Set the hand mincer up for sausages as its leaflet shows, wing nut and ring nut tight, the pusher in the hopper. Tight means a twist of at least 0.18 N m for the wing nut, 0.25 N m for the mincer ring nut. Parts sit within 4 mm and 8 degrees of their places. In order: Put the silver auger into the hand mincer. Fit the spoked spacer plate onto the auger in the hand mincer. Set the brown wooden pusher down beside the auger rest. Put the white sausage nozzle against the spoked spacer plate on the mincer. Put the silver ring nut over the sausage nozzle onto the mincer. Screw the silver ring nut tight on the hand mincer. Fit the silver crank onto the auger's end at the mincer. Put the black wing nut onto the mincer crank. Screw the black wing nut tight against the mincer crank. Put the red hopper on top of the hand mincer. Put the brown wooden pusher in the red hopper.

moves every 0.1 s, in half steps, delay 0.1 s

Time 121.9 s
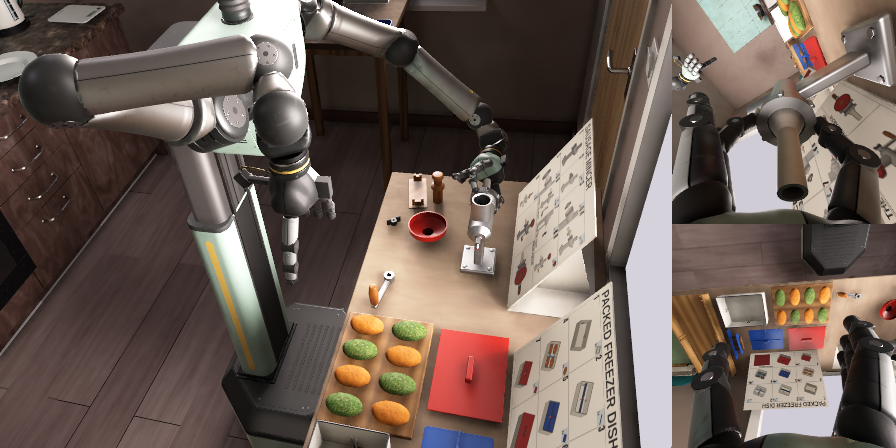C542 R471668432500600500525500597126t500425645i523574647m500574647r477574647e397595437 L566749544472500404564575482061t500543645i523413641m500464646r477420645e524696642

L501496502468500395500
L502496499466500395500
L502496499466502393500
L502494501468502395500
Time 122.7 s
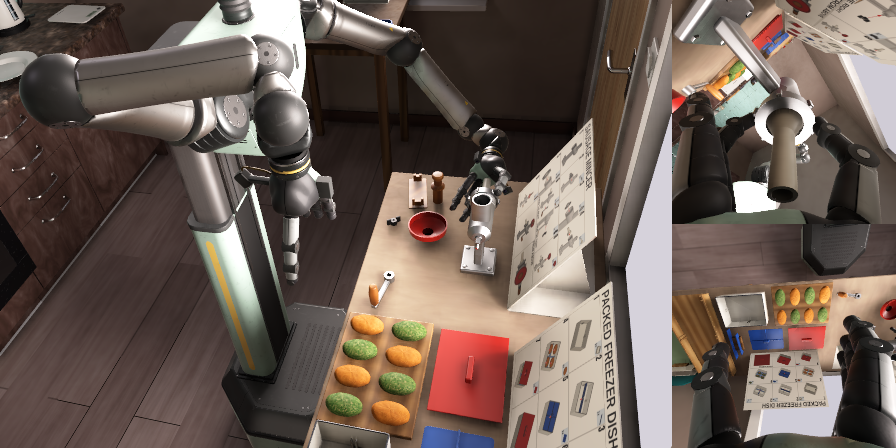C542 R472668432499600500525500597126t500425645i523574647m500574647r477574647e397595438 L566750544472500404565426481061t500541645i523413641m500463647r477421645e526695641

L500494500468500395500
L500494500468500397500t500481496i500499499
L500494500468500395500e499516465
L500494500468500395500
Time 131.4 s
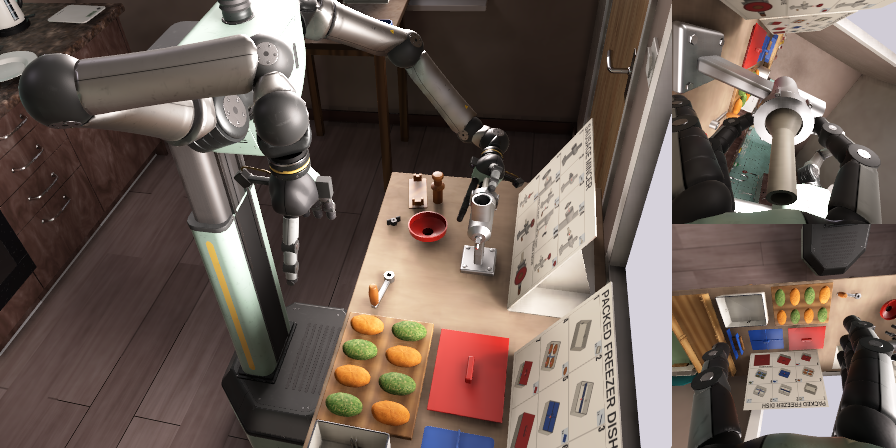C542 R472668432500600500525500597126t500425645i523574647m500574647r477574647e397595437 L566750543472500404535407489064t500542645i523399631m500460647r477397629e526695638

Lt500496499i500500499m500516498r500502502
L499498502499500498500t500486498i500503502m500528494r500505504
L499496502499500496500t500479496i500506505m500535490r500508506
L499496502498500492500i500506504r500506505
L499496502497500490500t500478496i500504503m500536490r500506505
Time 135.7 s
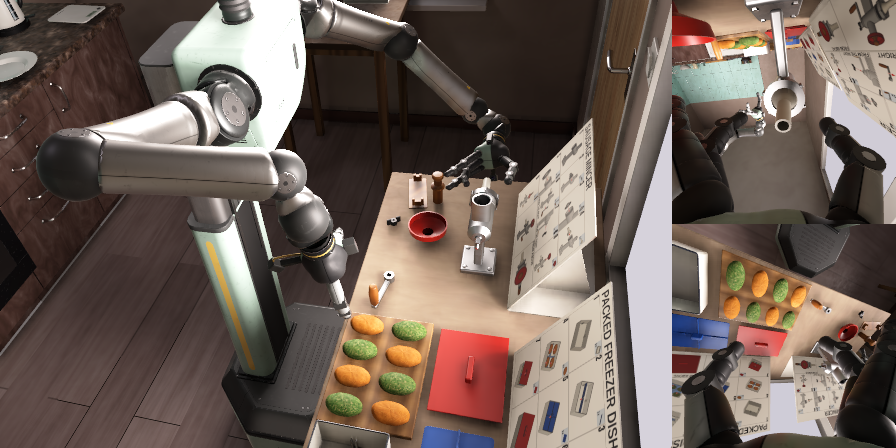C542 R482709445513595528480475595086t500444645i523602629m500547646r477602629e399615424 L571749560472500404596490472084t500552645i523397629m500449647r477401632e524693647

R541560578505462486500t500509500m500489500e562586459 L506498531525500586500
R529542563501470489500t500509500m500489500e545590467 L507498525519500565500
R518524543500480494500t500509500m500495500e534574479 L503498518513500542500
R511516532498484494500t500509500m500495500e528540488 L501498512510500530500
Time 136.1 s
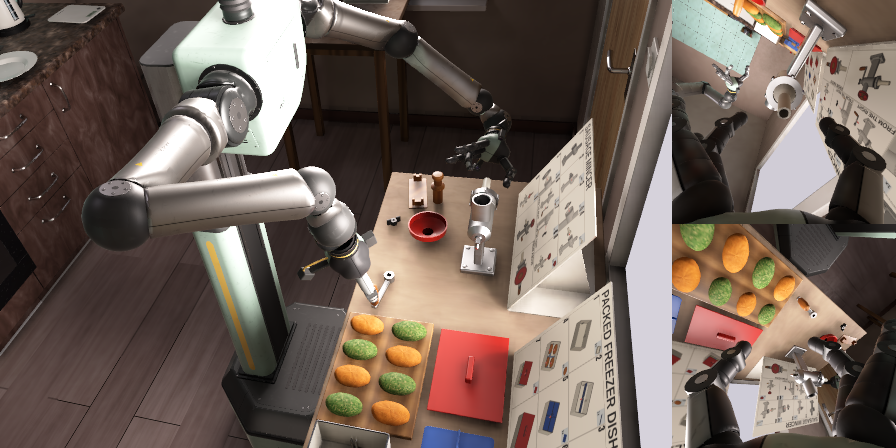C542 R490721459513593534455475586064t500453645i523602629m500534646r477602629e410633415 L573749566472500404585547475084t500552645i523397629m500449647r477401632e524693648

R510516528498486494500t500509500e530502494 L501498512510500528500
R510514530498486494500t500509500 L501498512508500531500
R514516536498482494500t500501500m500498500e553436505 L502498514509500535500
R520526553497470490500t500509498i500497502m500484496r500497502e589406516 L503500520515502550500
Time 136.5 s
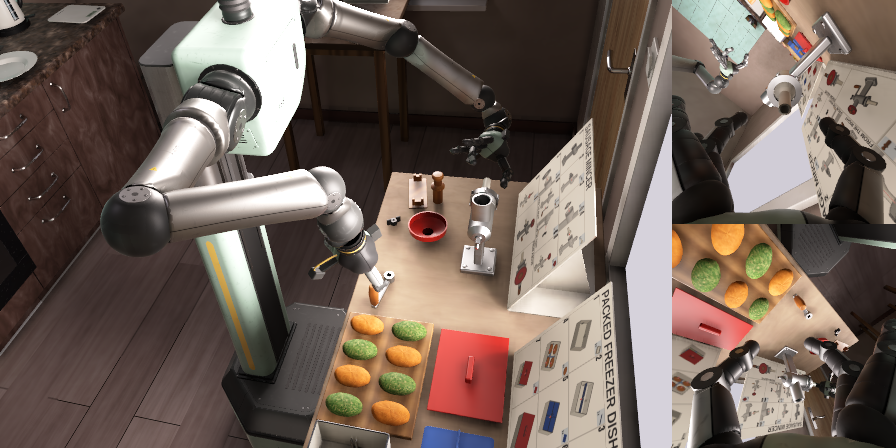C542 R493724466512593535444478580051t500462645i523602629m500531647r477602629e417635414 L574749569473500404571567480084t500552645i523397629m500449647r477401632e524692648

R525532570494458487500t500502499i500500499m500499500r500500499e626408529 L507498525519502565500
R524538585488446487500t500504500i500501499m500504501r500501499 L505500528521500573500
R522544591483434484500 L505500528521500573500
R513538579481436482500e636490547 L504498524518500561500
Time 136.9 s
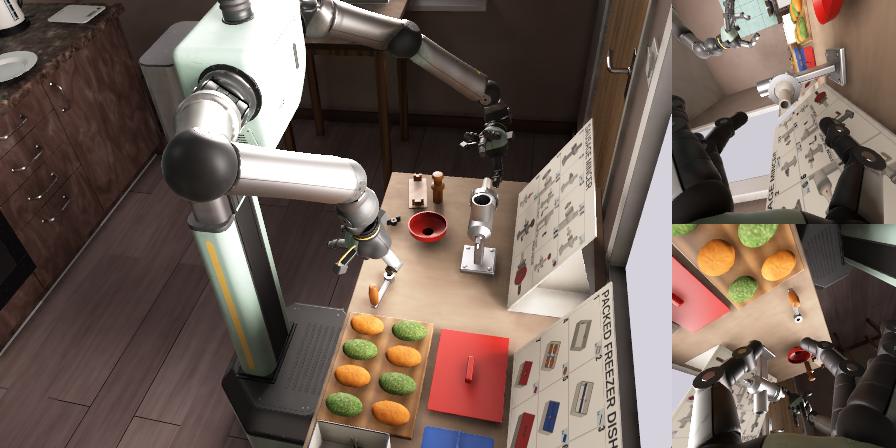C542 R498733482508594532418488556045t500466645i523602629m500529646r477602629e443617419 L575749574473500404530595491084t500552645i523397629m500449647r477401632e526691645

R504528555484448486500e600500542 L502496516514500546500
R499514527489470490500e555500527 L496494507509502525500
R496504507 L494494502503502510500
R496500499499498498500 L496496499501500502500
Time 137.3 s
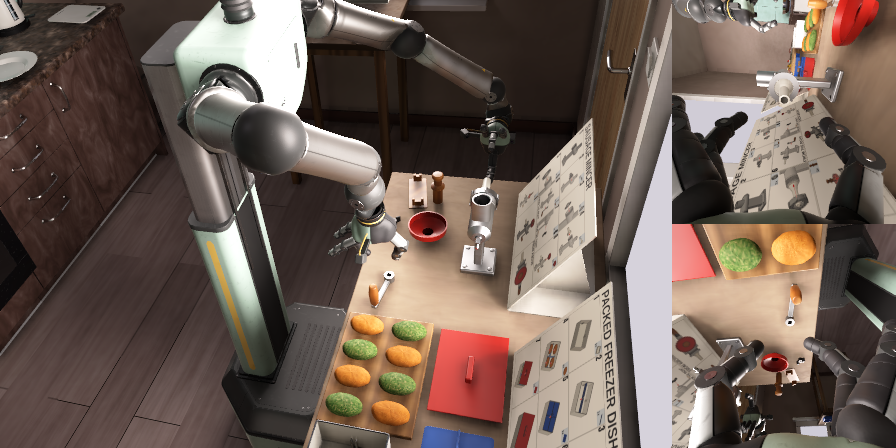C542 R500738493507597525404500528046t500467645i523603629m500531647r477603629e465615428 L576749577472500404501600500084t500552645i523397629m500449647r477401632e528690642

hold
hold
R499500498
R498498494
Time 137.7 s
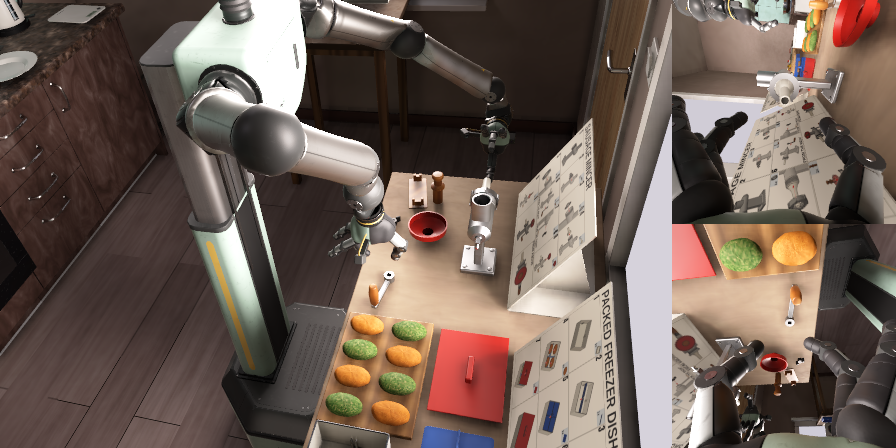C542 R499738492507597525404500528046t500467645i523603629m500531647r477603629e465616428 L576749577472500404500600500084t500552645i523397629m500449647r477401632e528690642

R497496488498502501500
R499494482498506499500
R500494475495506497500
R500492467495508497500e482488496
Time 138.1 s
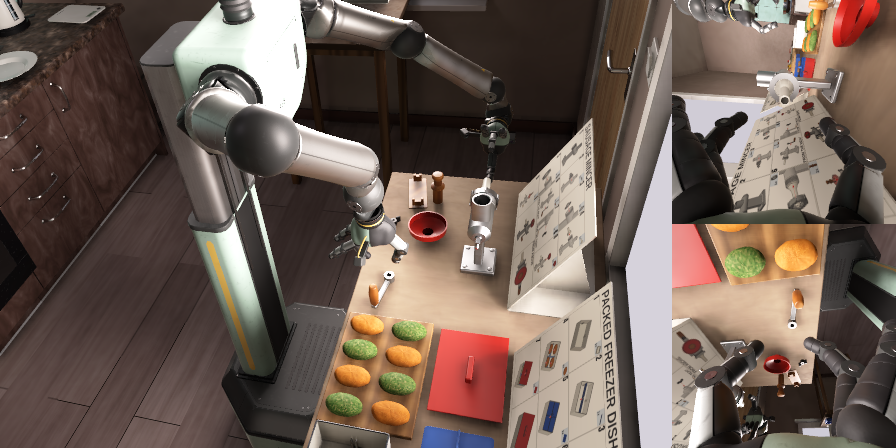C542 R500738489509597523405501530046t500467645i523603629m500531647r477603629e463615427 L576749577472500404501600500084t500552645i523397629m500449647r477401632e528690642

R500490461495510497500e479486497
R501488456495510497500
R498488453493512498500
R497488449493514498500e465488493
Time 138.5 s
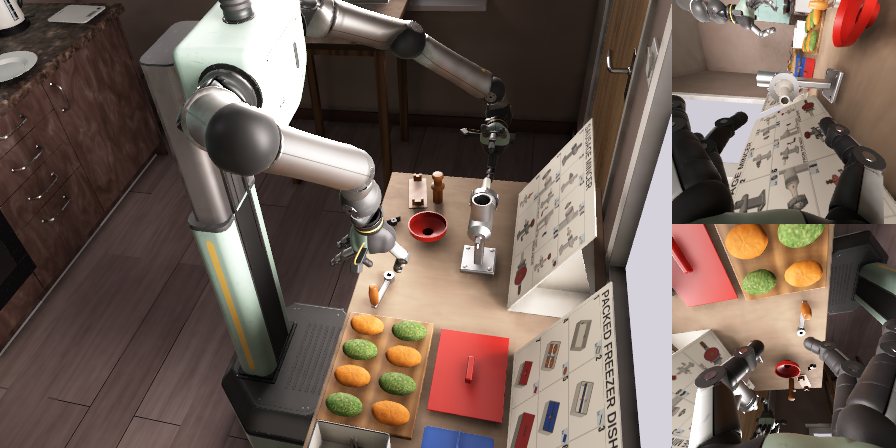C542 R500735479513598518408505538046t500467645i523603629m500531647r477603629e455613425 L576749577472500404500600500084t500552645i523397629m500449647r477401632e528690642

R494486446493514498500e461488494
R491484444493516496500e454492491
R490484445495518495500e452494490
R488486445497518497500e450498491
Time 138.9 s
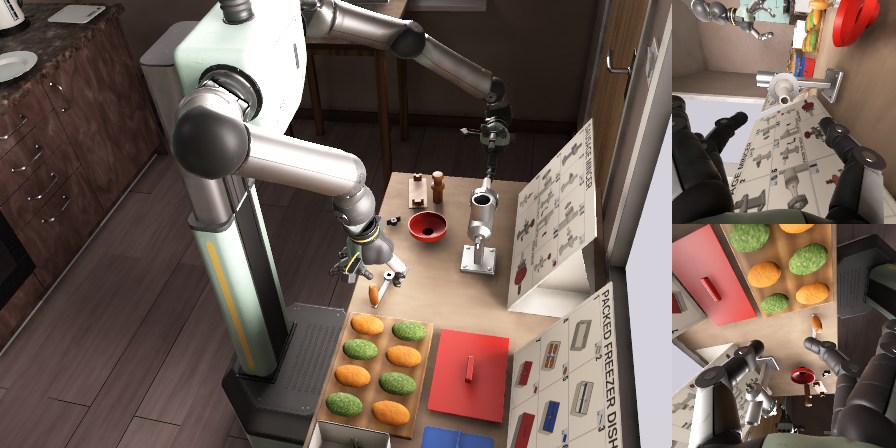C542 R500733468517598512412509547046t500467645i523603629m500531647r477603629e447611423 L576749577472500404501600500084t500552645i523397629m500449647r477401632e528690642

R484488448497518497500
R481490451497518497500
R480490456499518496500
R480494462501518498500
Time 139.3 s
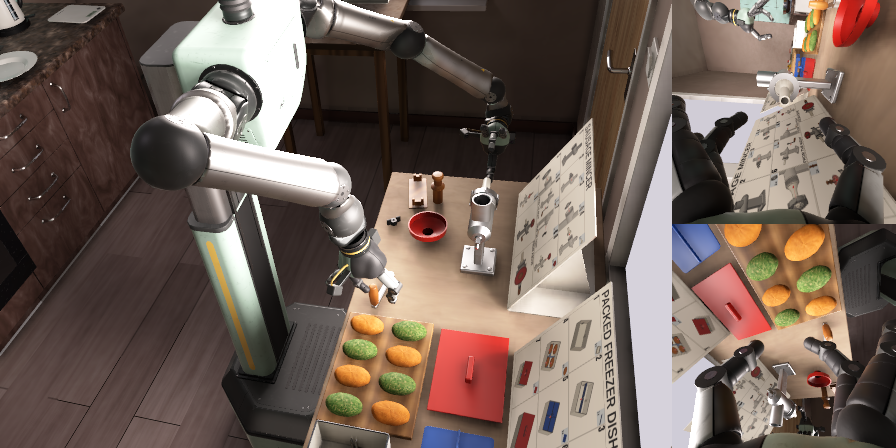C542 R497730457521597509420512559046t500467645i523603629m500531647r477603629e433612420 L576749577472500404501600500084t500552645i523397629m500449647r477401632e528690642

R478498471503518497500e450520491
R478500479503518497500e450530491
R480504487506516498500e451538488
R482508494508514498500e456544489
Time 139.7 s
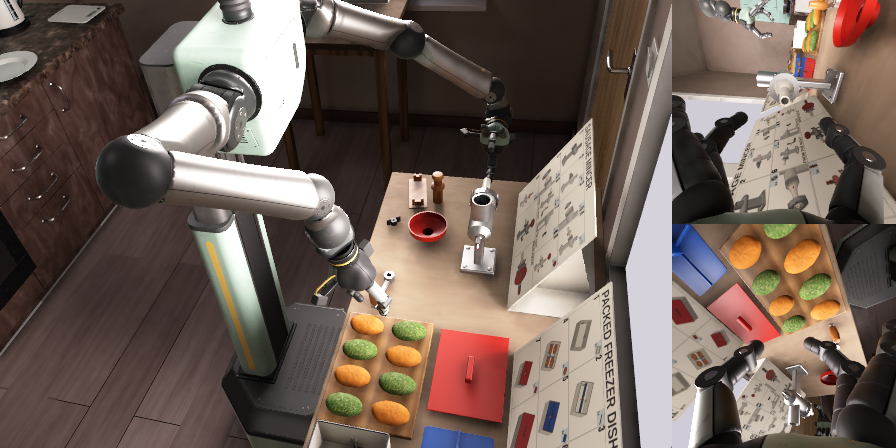C542 R493730450524597508429512569046t500467645i523603629m500531647r477603629e421617418 L576749577472500404501600500084t500552645i523397629m500449647r477401632e528690642

R484510502510512497500e460550490
R487514514510508497500e468556490
R492516523512506497500e477560492
R496516530512504499500e483562490
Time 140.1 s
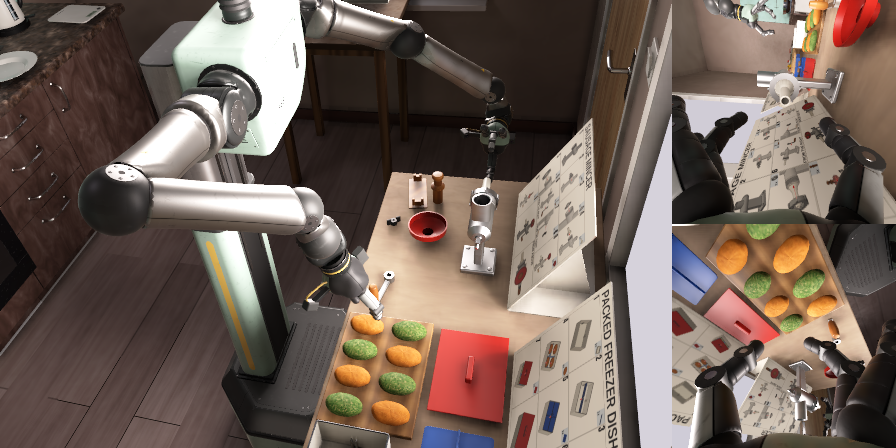C542 R491733451527595514435507576046t500467645i523603629m500531647r477603629e411627416 L576749577472500404501600500084t500552645i523397629m500449647r477401632e528690642

R501516537512502499500e487568489
R505516542512498499500e497568490
R509514549512494499500e506568490
R510512553512492499500e517560493
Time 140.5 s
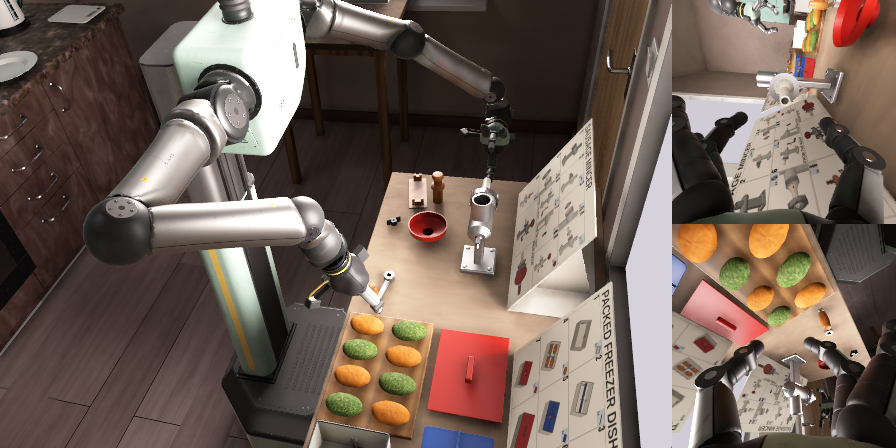C542 R491737460528593523435500576046t500467645i523603629m500531647r477603629e408640414 L576749577472500404501600500084t500552645i523397629m500449647r477401632e528690642

R512510555512490499500e525556493
R513508557510490499500e529556492
R513506557508488500500e538552494
R514502554506484498500e545540496
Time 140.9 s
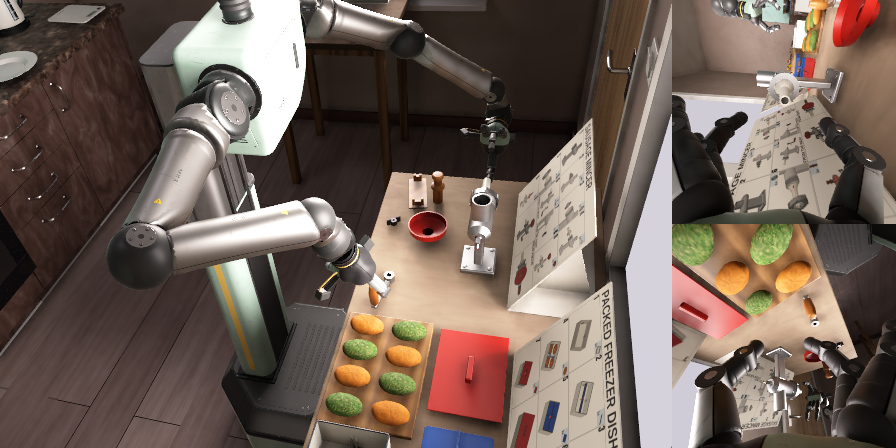C542 R495739473526591534429494570046t500467645i523603629m500531647r477603629e414654413 L576749577472500404501600500084t500552645i523397629m500449647r477401632e528690642

R514500554504482499500e551532497
R511500551502482499500e551530499
R508498545500482500500e552524501
R507498542498482501500e556516502
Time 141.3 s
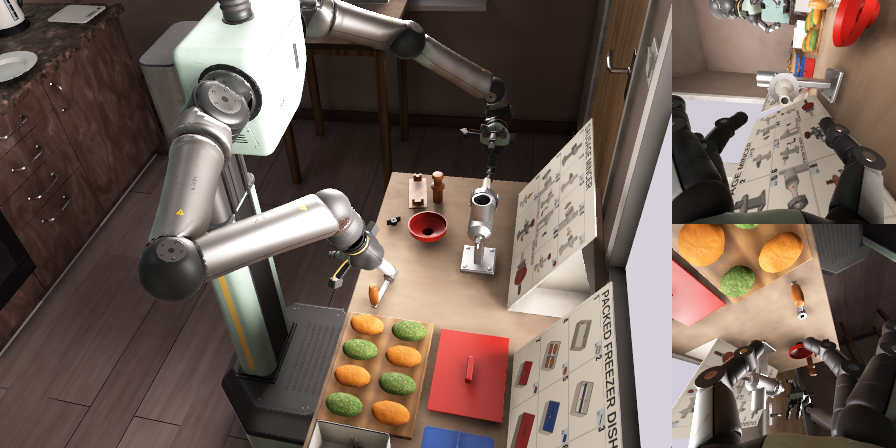C542 R497740483522590538421493561046t500467645i523603629m500531647r477603629e422659413 L576749577472500404501600500084t500552645i523397629m500449647r477401632e528690642

R505498536496482501500e556508502
R504498530496480501500e554502502
R504496524494482502500e550496501
R503496520492484500500e550490503
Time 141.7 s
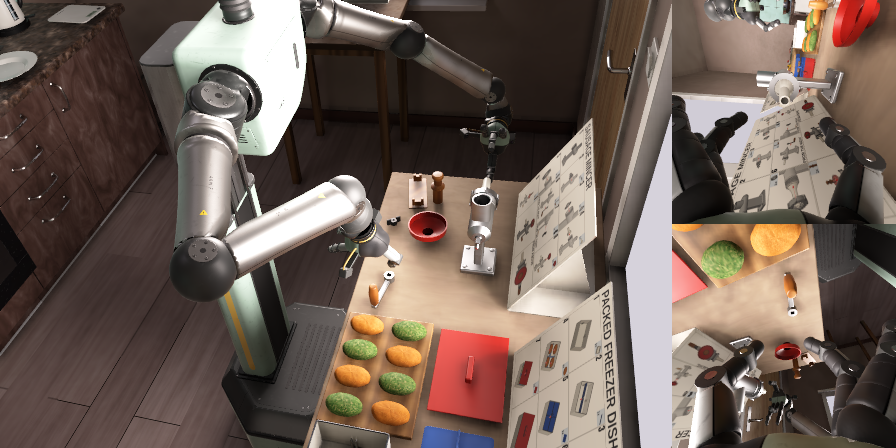C542 R499739490516591538413494549046t500467645i523603629m500531647r477603629e433661413 L576749577472500404501600500084t500552645i523397629m500449647r477401632e528690642

R502496514492484500500e547492506
R501496510492484500500e543488505
R500498506492486500500e539488506
R499498504490488501500e536488505
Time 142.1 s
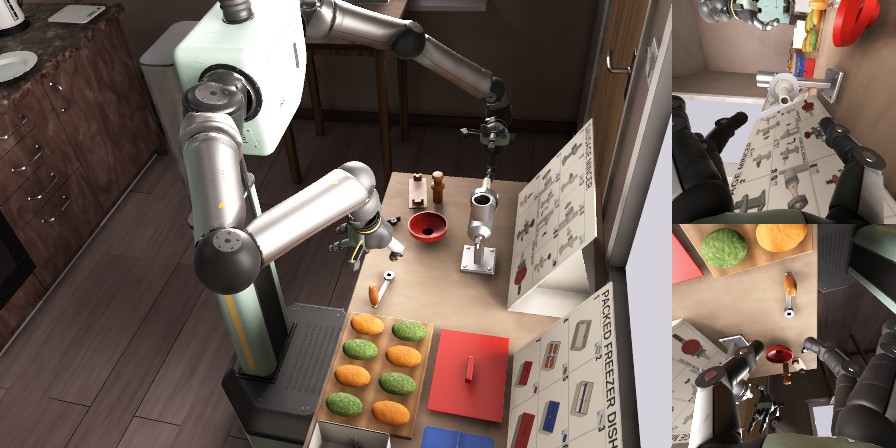C542 R499739493511593534408497539046t500467645i523603629m500531647r477603629e443658414 L576749577472500404501600500084t500552645i523397629m500449647r477401632e528690642

R501496502490490501500e537486507
R499496498492490500500e531480506
R499498498492492500500
R499498498494494500500
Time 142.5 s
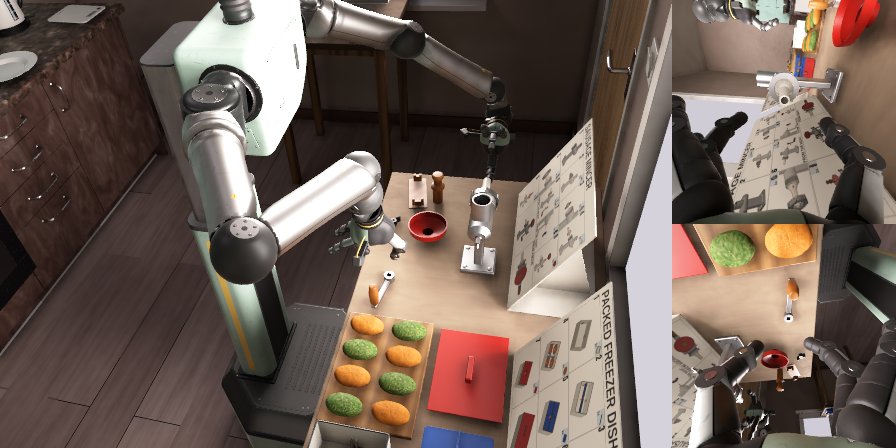C542 R499739493508595529405499532046t500467645i523603629m500531647r477603629e450655415 L576749577472500404501600500084t500552645i523397629m500449647r477401632e528690642

R499496496496494499500e516490506
R499496496496496501500
R499498498496498501500
R498500499
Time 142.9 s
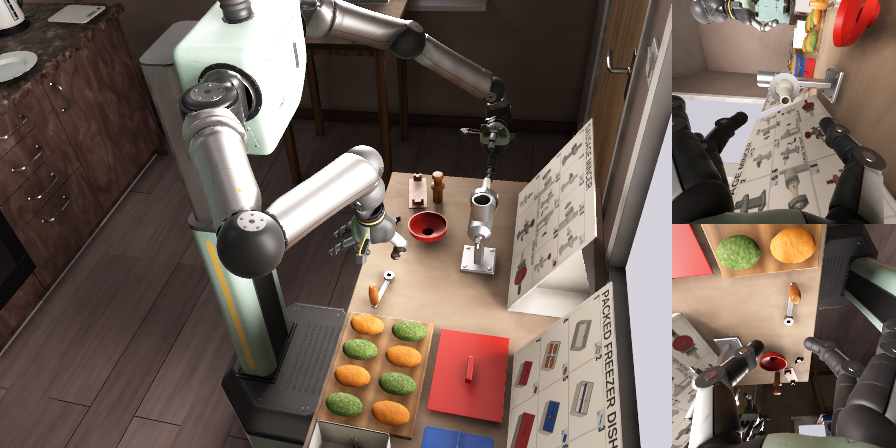C542 R500738492507596526404499528046t500467645i523603629m500531647r477603629e453653416 L576749577472500404501600500084t500552645i523397629m500449647r477401632e528690642

hold
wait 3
R496498501
hold
hold
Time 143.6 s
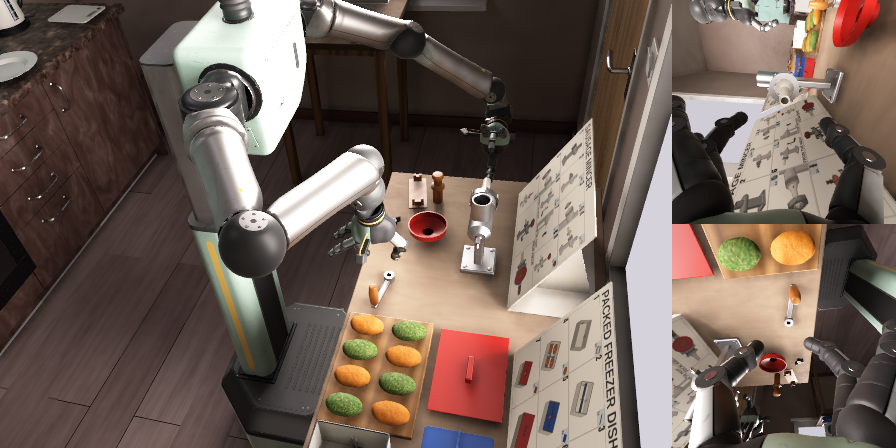C542 R500738492507597525404500528046t500467645i523603629m500531647r477603629e453653416 L576749577472500404501600500084t500552645i523397629m500449647r477401632e528690642

hold
R500516515496502501500
R504536530490504503500e566512524
R508556547487508506500e599524544
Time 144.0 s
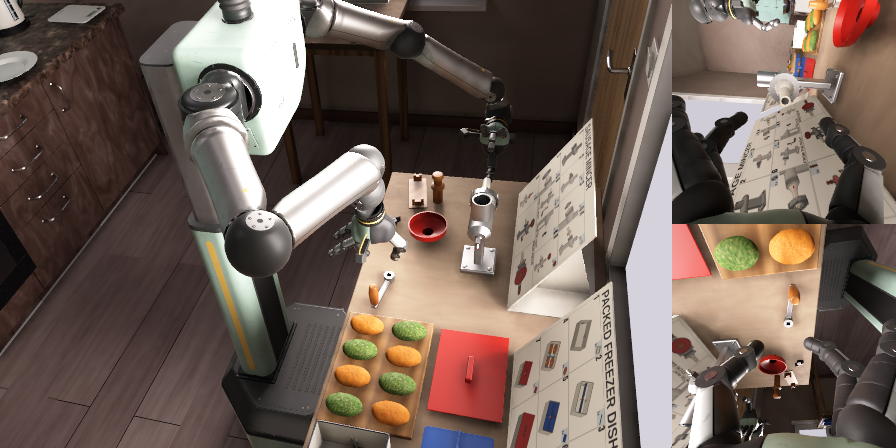C542 R499741494506597523404499529046t500467645i523603629m500531647r477603629e456653417 L576749577472500404501600500084t500552645i523397629m500449647r477401632e528690642

R511572559483512507500e616540564
R510584568479514506500e626552587
R510584568479514506500e617550599
R507570558485512504500e594532597
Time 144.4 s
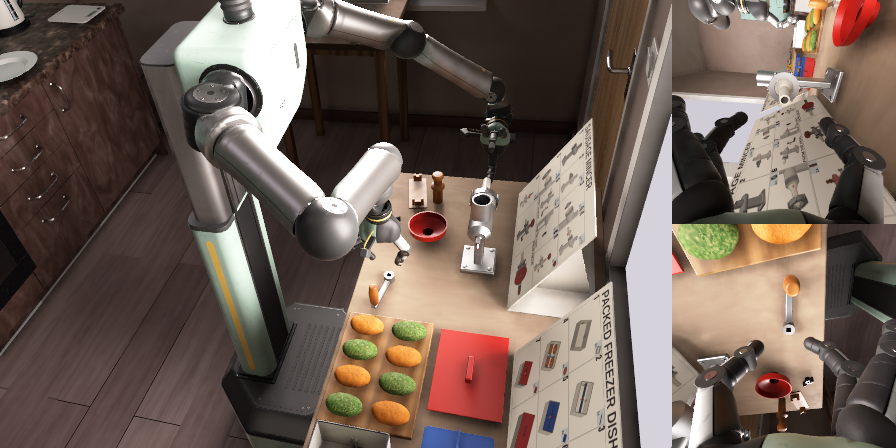C542 R502760509502600508408499539046t500467645i523603629m500531647r477603629e486664437 L576749577472500404501600500084t500552645i523397629m500449647r477401632e528690642

R504550540488510501500e566514576
R503532526492506500500
R500522516494504502500
R498512509
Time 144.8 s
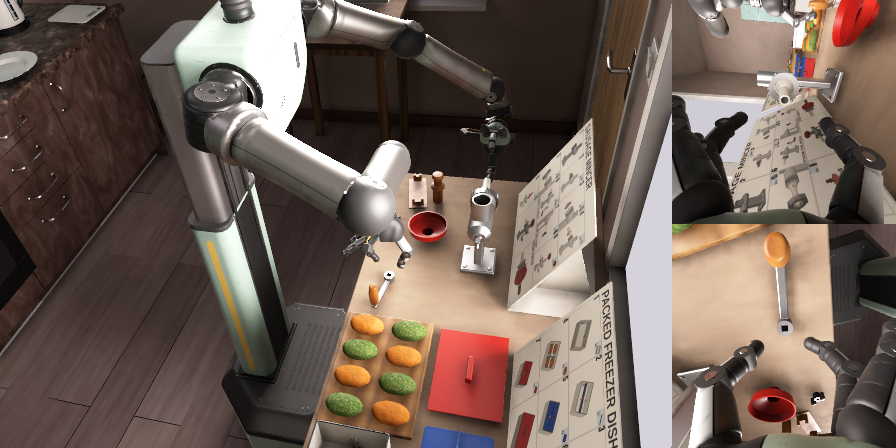C542 R503768516501600501410500544046t500467645i523603629m500531647r477603629e495667448 L576749577472500404501600500084t500552645i523397629m500449647r477401632e528690642

hold
R499498498
hold
hold
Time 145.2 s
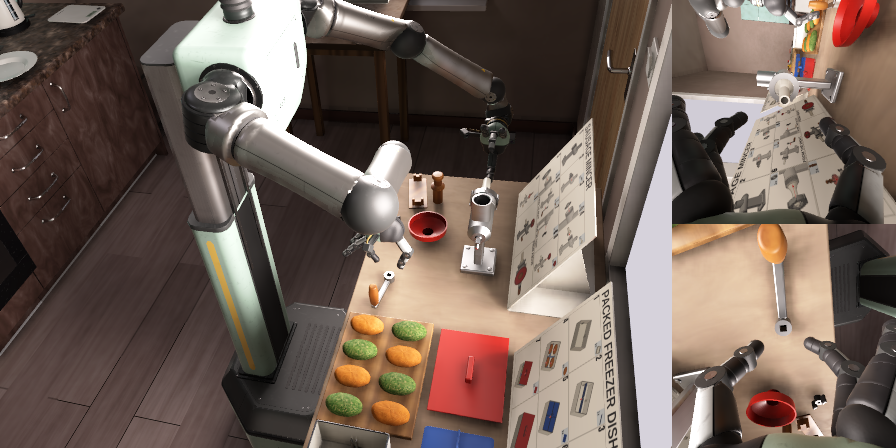C542 R504769516500600500410500544046t500467645i523603629m500531647r477603629e497668450 L576749577472500404500600500084t500552645i523397629m500449647r477401632e528690642

hold
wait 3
R497512497
R495524495500502500500
R493534496
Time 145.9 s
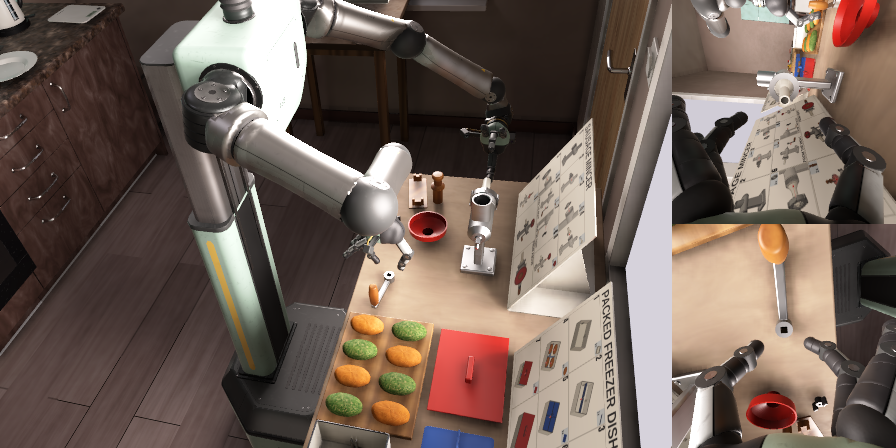C542 R504771516500600500410500545046t500467645i523603629m500531647r477603629e496669450 L576749577472500404501600500084t500552645i523397629m500449647r477401632e528690642

R493540498
R498536499
R498526499
R498516499
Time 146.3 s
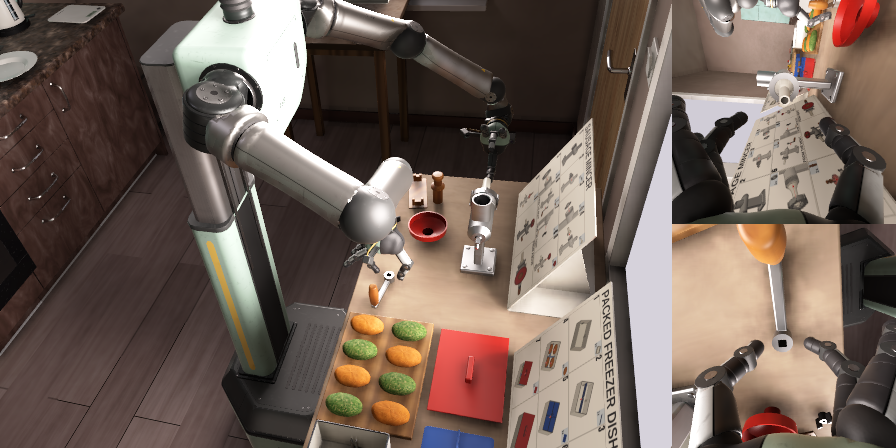C542 R503779516500600500411500545046t500467645i523603629m500531647r477603629e495674451 L576749577472500404501600500084t500552645i523397629m500449647r477401632e528690642

R498512499
hold
hold
R498498501
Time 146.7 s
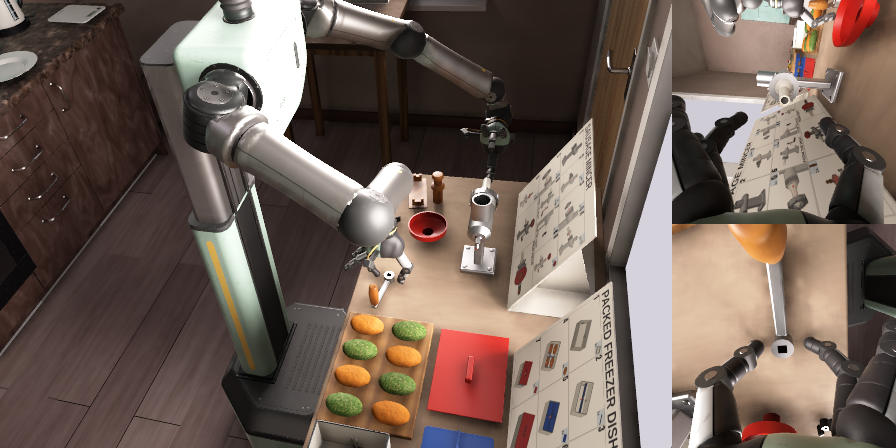C542 R503781516500600500411500545046t500467645i523603629m500531647r477603629e495676451 L576749577472500404501600500084t500552645i523397629m500449647r477401632e528690642

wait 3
R498500501500502500500t500504500m500496500
Rt500507500m500493500
R500500500t500510500m500490500
R500500500t500511500m500489500
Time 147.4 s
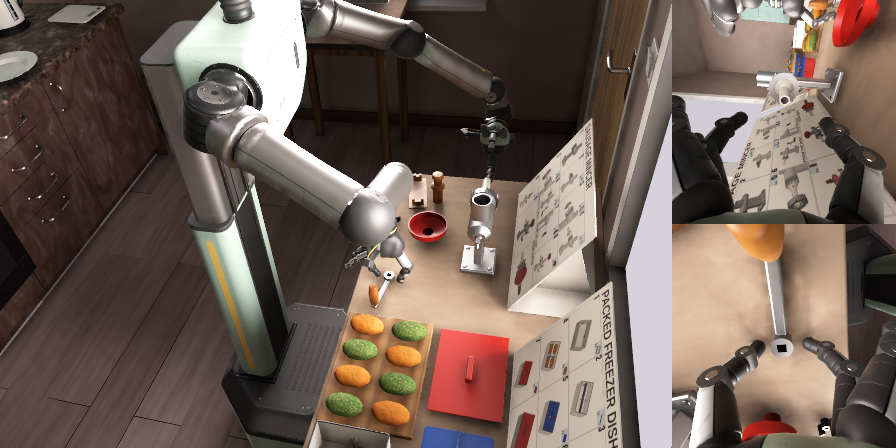C542 R503782516500600500411500546040t500470645i523603629m500528647r477603629e495676451 L576749577472500404501600500084t500552645i523397629m500449647r477401632e528690642

Rt500503500m500498500
Rt500510497i500498502m500486495r500498502
Rt500521492i500495504m500470486r500495504
Rt500531485i500494505m500457474r500494505
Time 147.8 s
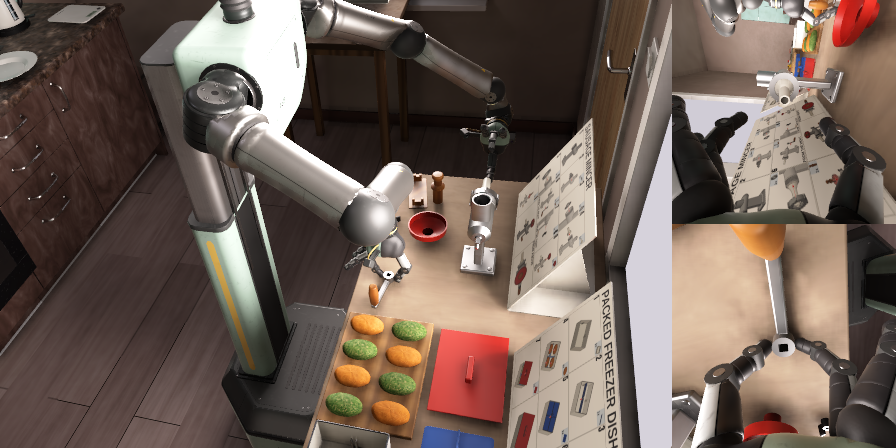C542 R503782516500600500411500546021t500479644i523602630m500518646r477602630e495676451 L576749577472500404501600500084t500552645i523397629m500449647r477401632e528690642

Rt500531483i500494505m500457472r500494505
Ri500494505r500494505
Rt500530484i500493505r500493505 Lr500498498
Ri500493505r500493505 Lt500504501i500504504m500497501r500501501
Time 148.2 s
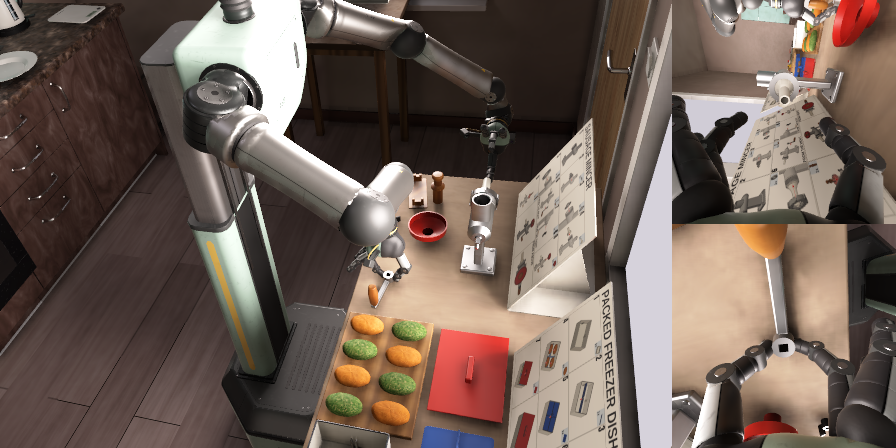C542 R503782516500600500411500546018t500481644i523595635m500517645r477595635e495676451 L576749577472500404501600500084t500552645i523397629m500449647r477401632e528690642

Ri500493504r500493504 Lt500512502i500513510m500489501r500510507
Ri500493504r500493504 Lt500517502i500522515m500486501r500518511
Ri500493504r500493504 Lt500519500i500524514m500485500r500517510
Ri500493504r500493504 Lm500488499r500515507
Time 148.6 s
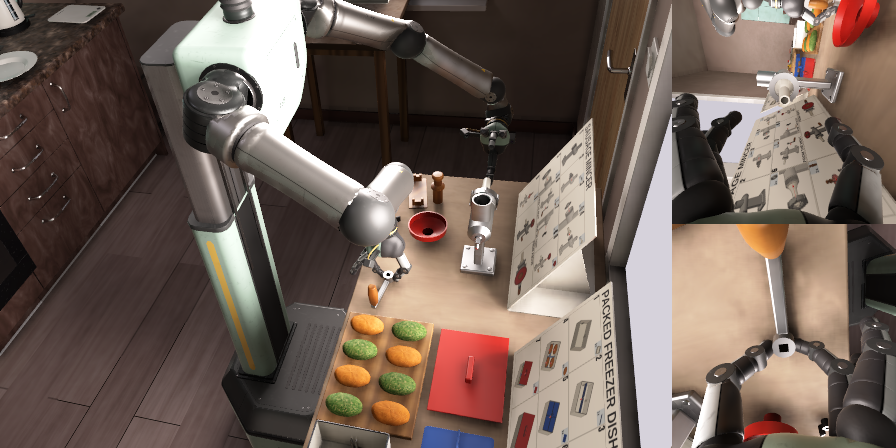C542 R503782516500600500411500546018t500481644i523586641m500517645r477586641e495676451 L576749577472500404501600500110t500565647i523413641m500437648r477414641e528690642

Lt500508498i500509504m500491499
hold
hold
R498486499 Lt500500499i500503500m500502499r500503500
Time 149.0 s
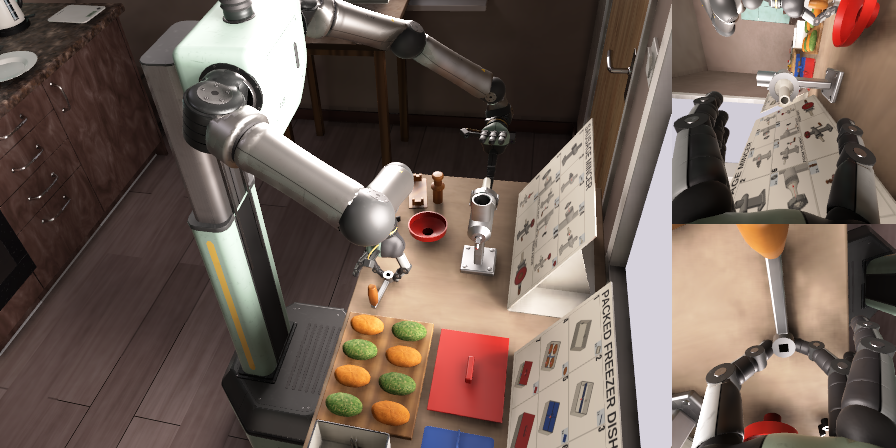C542 R503782516500600500411500546018t500481644i523580644m500517645r477580644e495676451 L576749577472500404501600500126t500574646i523425646m500426647r477425646e528690642

R498470499 Lt500496500i500506500m500506500r500506500
R501454496504500499500 L496498499499500498500t500492500i500508500m500508500r500508500
R510444489512500497500e486456462 Lt500490500i500509500m500509500r500509500
R529440470528500495500e447442417 Lt500490500i500510500m500510500r500510500
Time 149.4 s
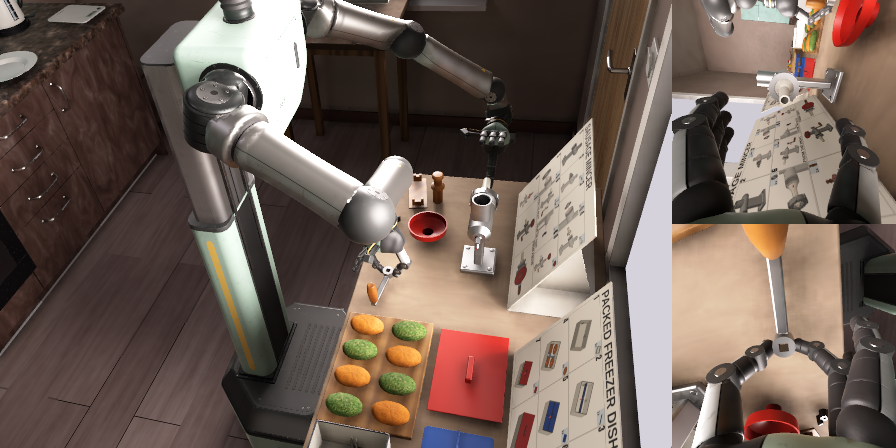C542 R504776516500600501411500546018t500481644i523580645m500517645r477580645e494673449 L576749577472500404501600500121t500571645i523432647m500432647r477432647e528690642

R548436454545502492500 Lt500492500i500510500m500510500r500511500
R558436445555500490500 Lt500493500i500511500m500511500r500511500
R562440444557500487500 Lt500494499i500511500m500511500r500511500
R563448448558500485500 Lt500494499i500511500m500511500r500511500
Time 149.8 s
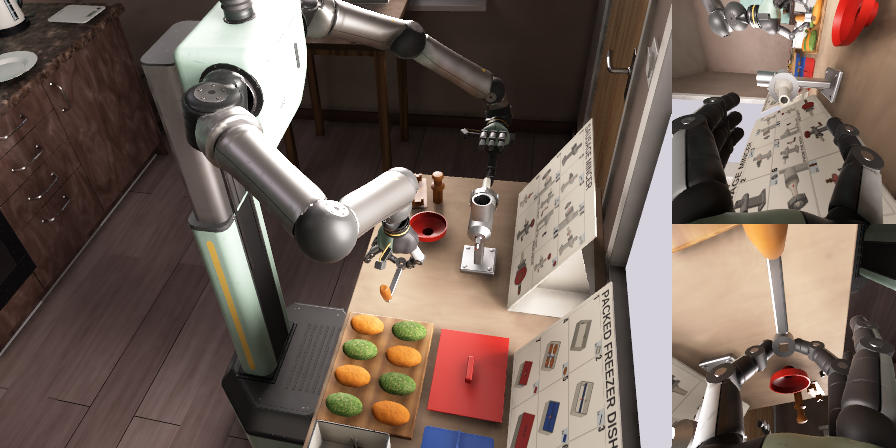C542 R513763508506595530411491545018t500481644i523580645m500517645r477580645e475663428 L576749577472500404501600500098t500560646i523444647m500444647r477445647e528690642

R566454452558500485500 Lt500493499i500511500m500511500r500511500
R563464456556500485500 Lt500492500i500511500m500511500r500511500
R562472459558500485500 L498498501t500491500i500512500m500511500r500512500
R558480462558500485500 Lt500490500i500512500m500511500r500512500
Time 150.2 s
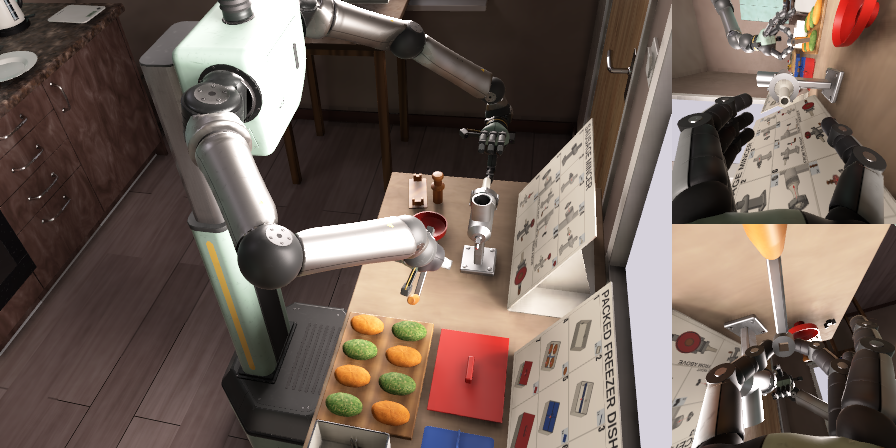C542 R528752498515573566410483540018t500481644i523580645m500517645r477580645e457663419 L576749577472500404501600500077t500553645i523458647m500458647r477458647e528690642

R557488466556500483500 Lt500490500i500512500m500512500r500512500
R556496471557500483500 Lt500490500i500512500m500512500r500512500
R554500477556500483500 Lt500490500i500512500m500512500r500512500
R546504486548500485500 Lt500489500i500512500m500512500r500512500
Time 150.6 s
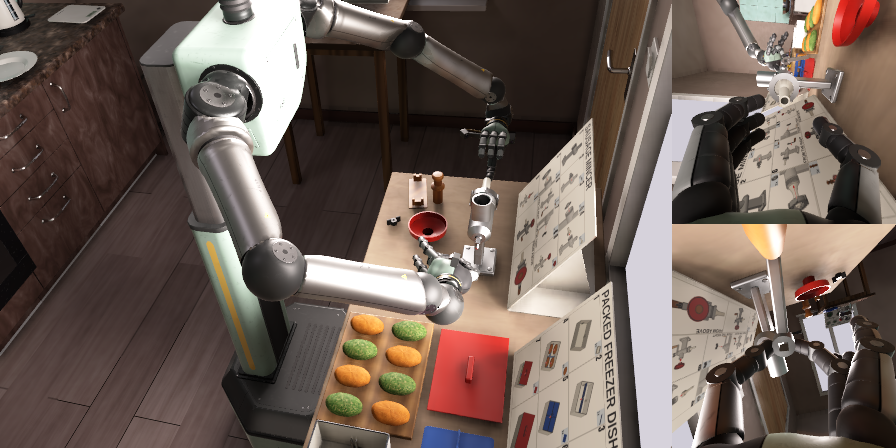C542 R541748491521537591407479531018t500481644i523580645m500517645r477580645e459673422 L576749577472500404501600500053t500542645i523472647m500472647r477472647e528690642

R534506495536500488500 Lt500488500i500511500m500512500r500511500
R522504513523500494500 Lt500488500i500506500m500506500r500505500
R514500529 Lt500488500i500506500m500506500r500506500
R508498531504502499500 Lt500488500m500505500
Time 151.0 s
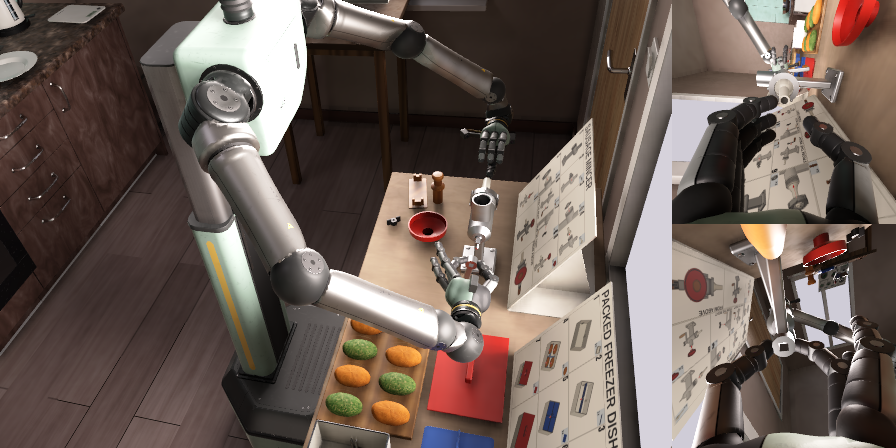C542 R550749489523508597405478524018t500481644i523580645m500517645r477580645e466688431 L576749577472500404501600500028t500530645i523485647m500485647r477485647e528690642

R504498522 Lt500487500i500504500r500504500
R501498510 Lt500497499i500503499m500503499r500502499
Lt500492497i500505498m500505498r500505498
R499498502 Lt500497500i500500499m500500499r500501500
